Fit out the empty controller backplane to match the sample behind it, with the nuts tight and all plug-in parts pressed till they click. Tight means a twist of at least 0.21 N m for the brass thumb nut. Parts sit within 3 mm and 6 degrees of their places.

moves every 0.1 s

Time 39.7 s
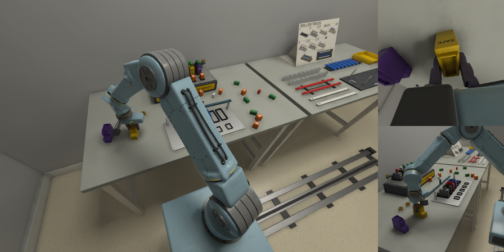C550 R427645366499600500600501508029e484547331 E480550

R500485500
R500472500
R501462500
R506457502500504499500
R515460504500511499500
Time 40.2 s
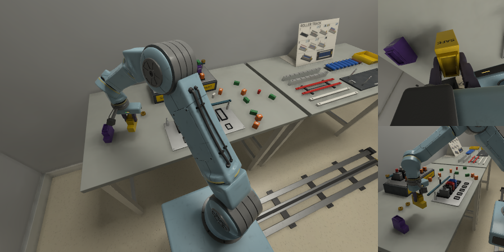C550 R429627366500600500600500504029e488540326 E480550

R531475508500523500500
R547488512499534501500
R556497514499541501500
R558499514500543500500
R559500514500543499500
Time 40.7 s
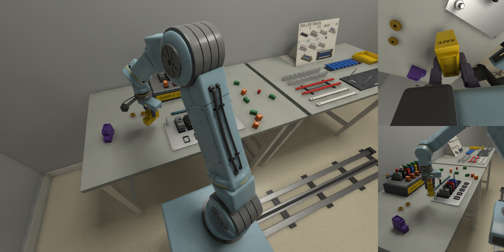C550 R455623373499600500580501439029e501531320 E480550

R558500515499542500500
R557500515499543500500
R559499515500544500500
R558499514500543500500
R557499514500542500500
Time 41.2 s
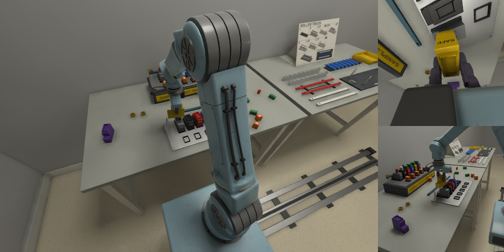C550 R486622380500600500511500401029e510526317 E480550

R558500515500543500500
R559500515500543500500
R558500514500543500500
R558500514500543500500e514503509
R557500515500542500500
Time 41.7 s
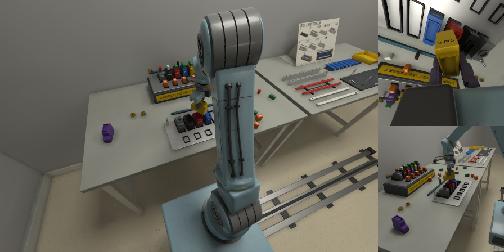C550 R518622388500600500435500424029e517526319 E480550

R557501514500541500500
R547506511500535500500
R538514509500528500500
R521525506500516500500
R509532503500507500500
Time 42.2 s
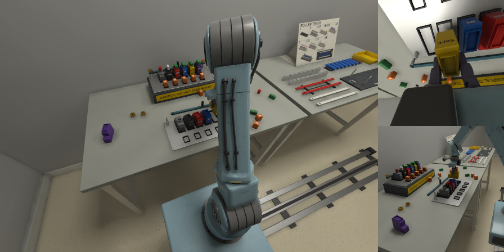C550 R537630393500600500406500465029e520531328 E480550

R502527501
R500518500
R499508499
hold
hold
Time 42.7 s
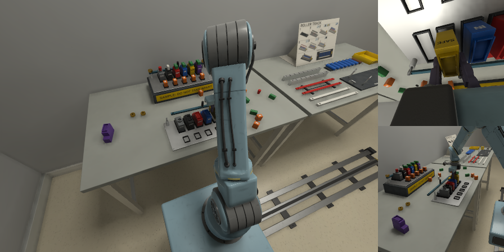C550 R538637393500600500406500465029e520534333 E480550

R500500500
hold
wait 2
R499503500499500500500
R498507500
R499509500499500499500
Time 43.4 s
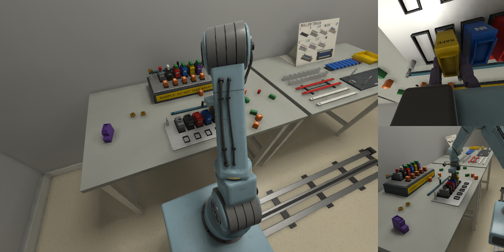C550 R537639393500600499406500465029e520535334 E480550

R500509500
R500509500
R500509500
R500508500
R500508500
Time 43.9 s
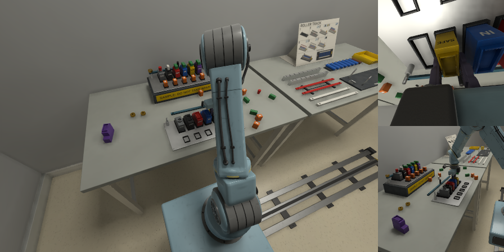C550 R537643394500600498406500465029e519537337 E480550

hold
hold
R500504500
R500501500500500500510
R500500500500500500509
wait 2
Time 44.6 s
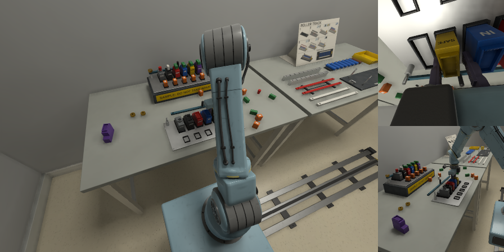C550 R537643393500600498406500465038e519537336 E480550

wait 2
R502500501
R503499501
R503494501
R501486500
R499474499
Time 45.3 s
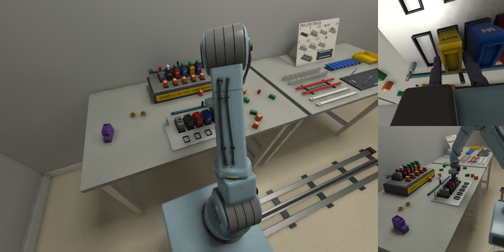C550 R538640394500600498406500465038e519536335 E480550

R495465498500498500500
R480469495500489500500
R463479491500479500505
R450491488500471500500e492490481
R445499486500468500500e491493485
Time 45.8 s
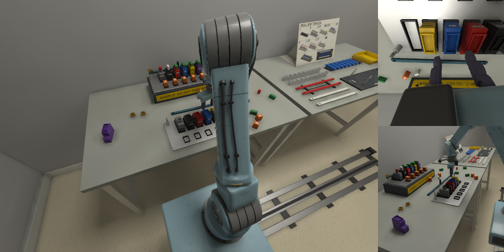C550 R524627390500600499420500441043e517529324 E480550

R443503485500467499500
R442502485500467500500
R443501485500467500500
R442502486500466500500
R442503486500467500500
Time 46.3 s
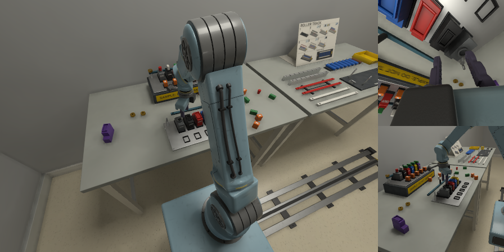C550 R493628382501600500471500404043e509528319 E480550

R443502486500467500500
R442502485500466500500
R443502485500467500500
R442502485500467500500
R441502485499467500500
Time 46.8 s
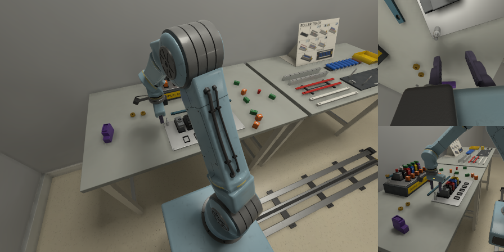C550 R462629374501600501533500405043e499531319 E480550

R443502485499467501500e481511507
R444502485500467501500e481513508
R443502485500467500500
R441502485500467500500
R441502485500467500500
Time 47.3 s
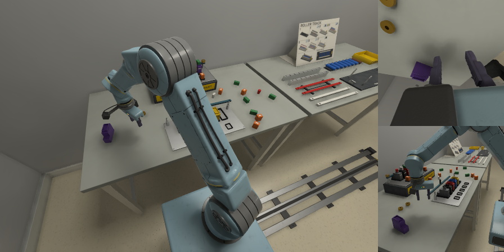C550 R430630366501600500582499443043e487539322 E480550

R443502485500467500500
R443503485500467500500
R446503486500469501500
R453503488500473501500
R462504490500477500500
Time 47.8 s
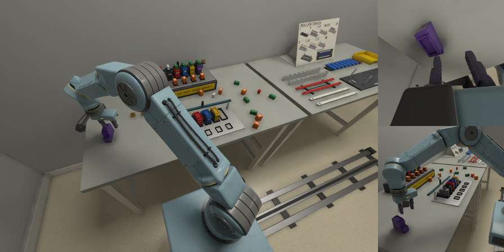C550 R401631359500600500600500498043e470553325 E480550

R475506493500485500500
R486508497501492501500
R495505499
hold
hold
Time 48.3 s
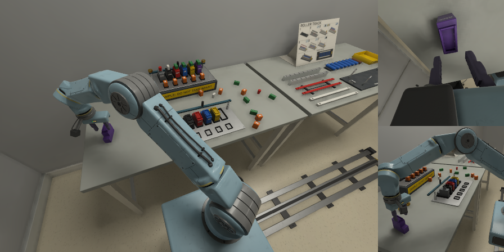C550 R394634357500600500599500513043e465558325 E480550

R500500500
hold
hold
R500504504499500499500
R501510508
R500519511
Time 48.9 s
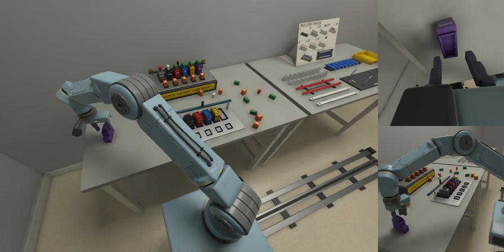C550 R394637359501600500599499513043e465560326 E480550

R500523509
R500521506500499500500
R502514504
R502507502
hold
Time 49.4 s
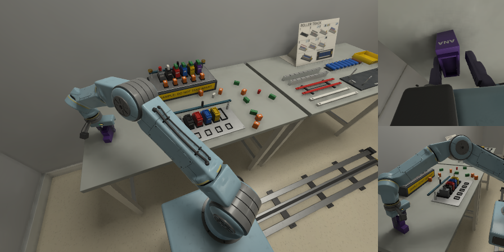C550 R394645361501600499599500514043e463565329 E480550

hold
R500499500500500500460
R500500500500500500460
R500500500500500500460
R500500500500500500466
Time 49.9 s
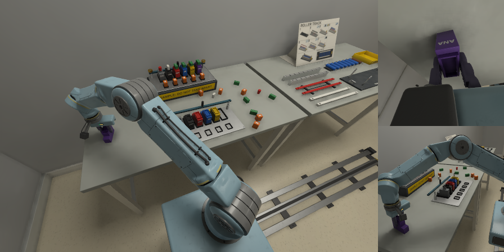C550 R394645361501600499599499514030e463565329 E480550

hold
hold
hold
hold
R500493500
R500485500
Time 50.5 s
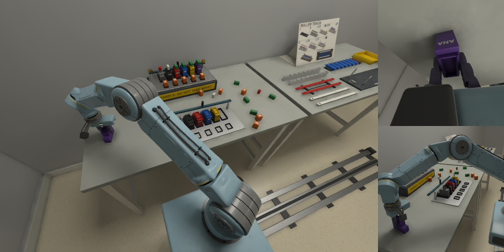C550 R394644361501600499599500514029e463564328 E480550

R500472500
R502463500500501500500
R512461502500507500500e514480497
R524466506500513500500
R540480510500521500500
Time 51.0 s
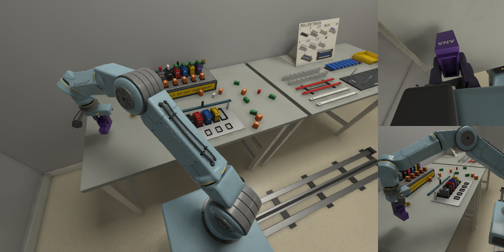C550 R399627362500600500600500504029e470555326 E480550

R552491512500528500500
R558497514500531500500
R558499514499532500500
R559499514499532500500
R559498514500532499500
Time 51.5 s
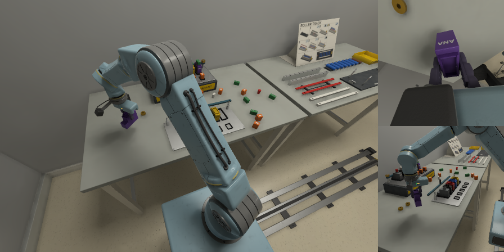C550 R427625369500600500589500454029e488539323 E480550

R558498514500531499500
R559498514500532500500
R559498514500532500500
R559498514500532500500
R558499514500531500500
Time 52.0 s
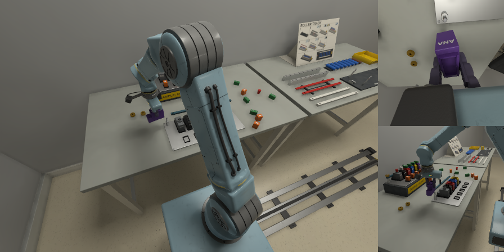C550 R461624377500600500542500409029e501530319 E480550

R560499514500532499500e523492499
R558498514500531499500e521494500
R559498514500532500500
R559499513500532500500
R559499514500532500500
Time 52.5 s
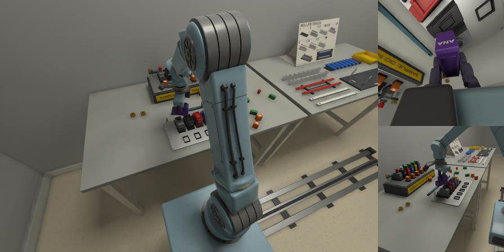C550 R493623384500600500484500401029e512527319 E480550

R559498515500532500500
R559498514500532500500
R558498513500531500500
R558499513500531500500
R559499514500531500500
